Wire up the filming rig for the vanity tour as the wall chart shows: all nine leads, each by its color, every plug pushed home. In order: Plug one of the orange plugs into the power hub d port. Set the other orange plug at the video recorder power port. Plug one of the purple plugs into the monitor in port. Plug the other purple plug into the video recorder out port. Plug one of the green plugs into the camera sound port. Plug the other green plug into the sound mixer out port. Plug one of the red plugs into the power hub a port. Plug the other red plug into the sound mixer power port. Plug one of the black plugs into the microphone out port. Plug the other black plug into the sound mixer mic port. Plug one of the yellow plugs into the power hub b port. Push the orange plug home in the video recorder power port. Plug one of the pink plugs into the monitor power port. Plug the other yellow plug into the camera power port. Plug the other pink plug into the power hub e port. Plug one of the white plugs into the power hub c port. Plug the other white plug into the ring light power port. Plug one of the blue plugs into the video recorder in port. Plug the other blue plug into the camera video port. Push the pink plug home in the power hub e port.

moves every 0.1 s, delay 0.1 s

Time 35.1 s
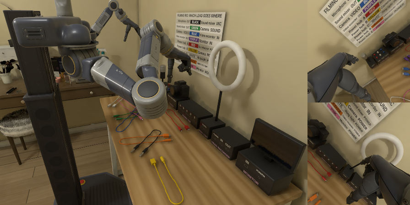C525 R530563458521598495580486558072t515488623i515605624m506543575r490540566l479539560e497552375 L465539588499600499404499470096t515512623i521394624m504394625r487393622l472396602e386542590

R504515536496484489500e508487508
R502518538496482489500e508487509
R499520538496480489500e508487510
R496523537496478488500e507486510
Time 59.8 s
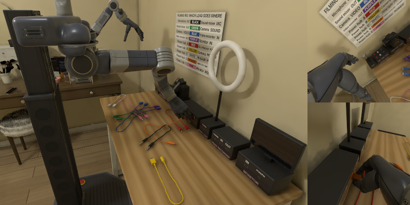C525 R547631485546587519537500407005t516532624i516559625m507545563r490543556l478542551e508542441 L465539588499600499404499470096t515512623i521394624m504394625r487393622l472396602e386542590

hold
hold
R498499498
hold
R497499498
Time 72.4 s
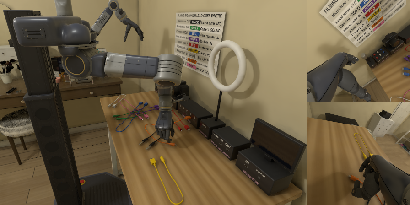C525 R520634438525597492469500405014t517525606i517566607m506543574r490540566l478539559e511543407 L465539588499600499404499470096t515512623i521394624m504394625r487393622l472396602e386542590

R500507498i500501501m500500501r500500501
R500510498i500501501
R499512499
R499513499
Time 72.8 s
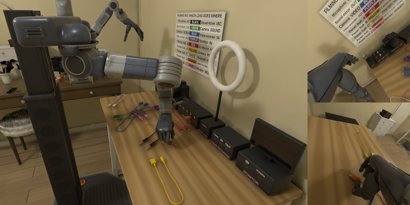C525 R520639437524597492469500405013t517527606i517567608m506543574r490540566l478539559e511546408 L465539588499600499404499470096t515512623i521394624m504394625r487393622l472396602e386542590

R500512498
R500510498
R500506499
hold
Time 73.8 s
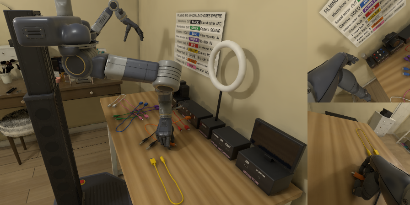C525 R520643437525597492469500405011t517528606i517565608m506543574r490540567l478539559e511548409 L465539588499600499404499470096t515512623i521394624m504394625r487393622l472396602e386542590

Ri500495500
Ri500495500
Rt500501500i501495500
Rt500503500i501495500
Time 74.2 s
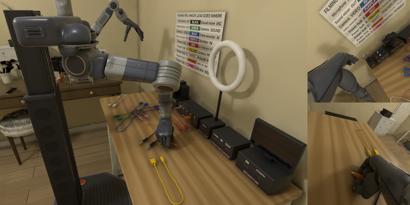C525 R520643437525597492469500405004t518532606i518559608m506543574r490540567l478539559e511548409 L465539588499600499404499470096t515512623i521394624m504394625r487393622l472396602e386542590

Rt500504500i501495500
Rt500501500i500499499m500500499r500500499
R500501499t500503498i500497497m500500497r500500497l501500498
hold
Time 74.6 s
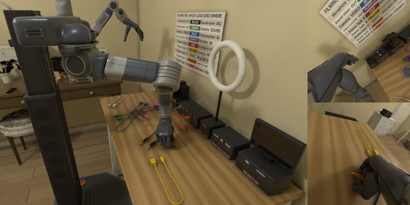C525 R520643437525597492469500405002t518533607i519557608m506543574r490540566l478539559e511548409 L465539588499600499404499470096t515512623i521394624m504394625r487393622l472396602e386542590

Rt500504498i500495498m500500497r500500497l501500497
R499500499m500500497r500500497
Rt500504498i501494498m500500497r500500497l500500498
Rt501508497i502491496m500500497r500500497l500500498
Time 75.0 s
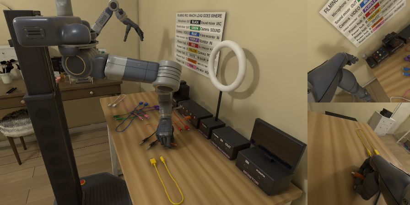C525 R520643437525597492469500405001t518534606i518557608m507544570r490540562l479539556e511549409 L465539588499600499404499470096t515512623i521394624m504394625r487393622l472396602e386542590

Rt501510495i502489494m500500497r500500497l500501498
Rm500500497l501501498
Rt501511495i502489494m500500497r500501497l500501498
R500499499m500500497l500501498
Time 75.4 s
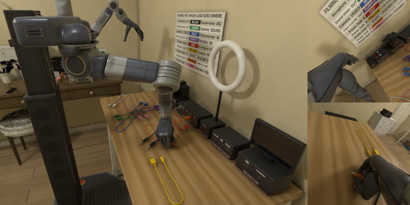C525 R520643437525597492469500405001t518534606i519556608m507544566r490540559l479540554e511549409 L465539588499600499404499470096t515512623i521394624m504394625r487393622l472396602e386542590

R500498499
R500497499m500501498r499501499l500501499
R499495499
R499494499
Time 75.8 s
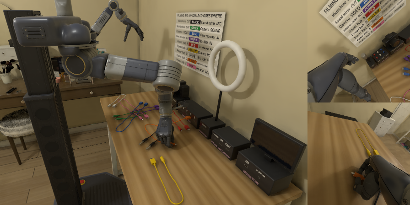C525 R520643437524597492469500405001t518534606i519556608m507544563r490541557l478542552e511548409 L465539588499600499404499470096t515512623i521394624m504394625r487393622l472396602e386542590

R500494499r500501499l500500499
R500496499
R499498499
hold
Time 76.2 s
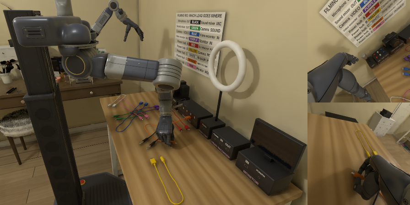C525 R520641437525597492469500405001t518534606i519556608m507545563r490542556l478542551e511547409 L465539588499600499404499470096t515512623i521394624m504394625r487393622l472396602e386542590

hold
R505496498500497500500
R511492495500493500500
R516488492500488500500
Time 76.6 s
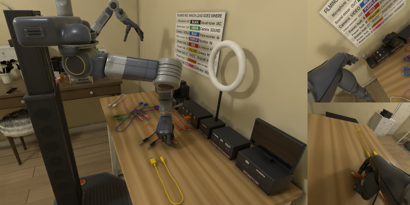C525 R522639437525597493472500404001t518534606i519556608m507545563r490542556l478542551e511545408 L465539588499600499404499470096t515512623i521394624m504394625r487393622l472396602e386542590

R520487490500485500500e499486487
R522490490500484500500
R522493491500484500500
R521496492500484500500
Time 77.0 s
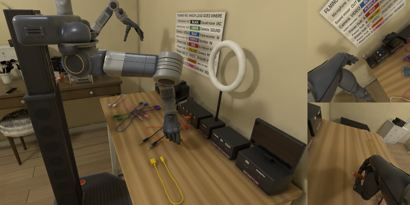C525 R531635433525597499494500400001t518534606i519556608m507545563r490542556l478542551e510539403 L465539588499600499404499470096t515512623i521394624m504394625r487393622l472396602e385542590

R521497492500484500500
R521499491500484500500e497497486
R522499490500485500500e496503481
R521500490500486500500
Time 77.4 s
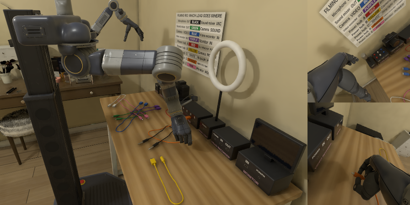C525 R541634430524597504519500402001t518534606i519556608m507545563r490542556l478542551e509537397 L465540588499600499404499470096t515512623i521394624m504394625r487393622l472396602e386542590

R518501491500487500500e496503485
R514502493500490500500
R510502496500493500500e496506489
R505500497500496500500
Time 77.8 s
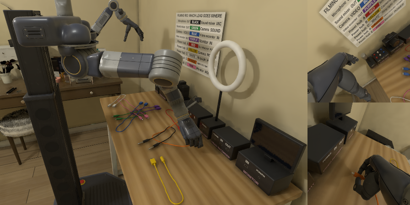C525 R548635426523597508536500407001t518534606i519556608m507545563r490542556l478542551e507538392 L465539588499600499404499470096t515512623i521394624m504394625r487393622l472396602e386542590

R501500498
hold
hold
hold
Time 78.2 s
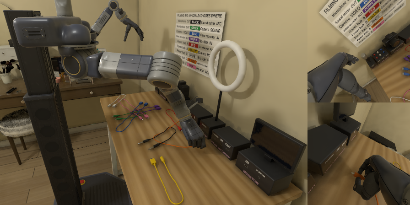C525 R549635426522597509538500407001t518534606i519556608m507545563r490542556l478542551e507538391 L465539588499600499404499470096t515512623i521394624m504394625r487393622l472396602e386542590

hold
R499500500
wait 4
R503499501
R508499503
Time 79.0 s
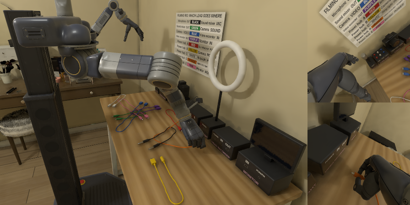C525 R549635426522597509538500407001t518534606i519556608m507545563r490542556l478542551e507539391 L465539588499600499404499470096t515512623i521394624m504394625r487393622l472396602e386542590

R512499505
R516500506
R518500506
R517500506
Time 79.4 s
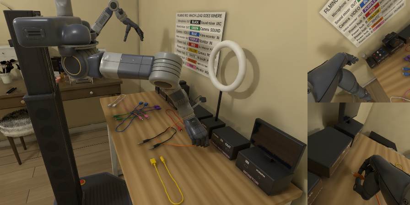C525 R556635429522597509538500407001t518534606i519556608m507545563r490542556l478542551e508540395 L465539588499600499404499470096t515512623i521394624m504394625r487393622l472396602e386542590

R516499507501499499500
R516499506
R513499505
R508499503500500500500
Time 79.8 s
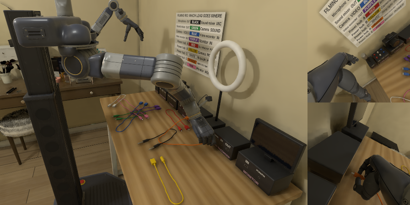C525 R563635432523597510538500408001t518534606i519556608m507545563r490542556l478542551e509541399 L465539588499600499404499470096t515512623i521394624m504394625r487393622l472396602e386542590

R503499501
R500500500
hold
hold
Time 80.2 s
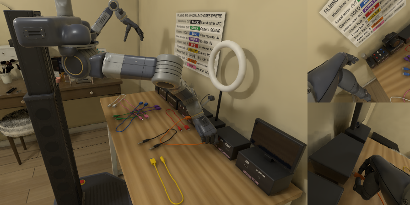C525 R565635433523597510538500408001t518534606i519556608m507545563r490542556l478542551e510542400 L465539588499600499404499470096t515512623i521394624m504394625r487393622l472396602e386542590

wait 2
R500499499
R501499499
R501499500
R501500500t502511494i502490495r500501500
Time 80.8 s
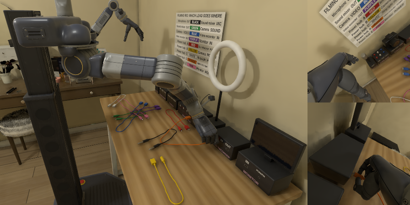C525 R565635433523597510538500408001t517534606i519556608m507545563r490542556l478542551e510542400 L465539588499600499404499470096t515512623i521394624m504394625r487393622l472396602e386542590

R502500500
R502500500
R502500501
hold
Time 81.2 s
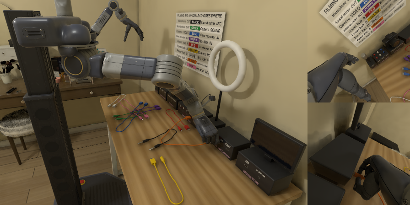C525 R566635433523597510538500408001t517535606i519556608m507545563r490543556l478542551e510542401 L465539588499600499404499470096t515512623i521394624m504394625r487393622l472396602e386542590

R502499500
hold
hold
R502499501
R503499501
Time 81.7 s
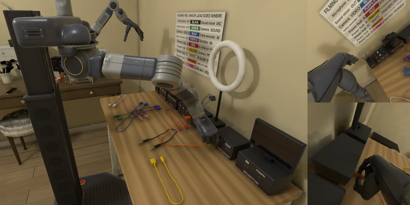C525 R566635433523597510538500408001t517535606i519556608m507545563r490543556l478542551e510542401 L465539588499600499404499470096t515512623i521394624m504394625r487393622l472396602e386542590

R504499502
R505499502
R506499502
R506499503
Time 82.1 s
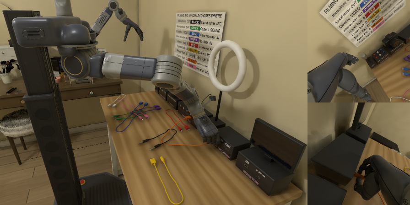C525 R567635433523597509538500407000t516535605i519556608m507545563r490543556l478542551e510543401 L465539588499600499404499470096t515512623i521394624m504394625r487393622l472396602e386542590

R507499503
R508499503
hold
Rt506510496i501489494
